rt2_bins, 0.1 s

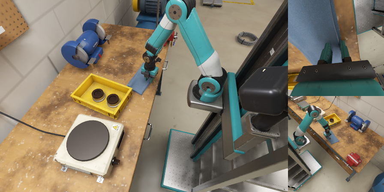R 561 -213 905, 0 0 -100, -98 21 0, 26. Camera 416 463 1644, 16 -58 -80, -97 -25 -1

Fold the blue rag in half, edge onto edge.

0 131 130 137 128 128 128 198
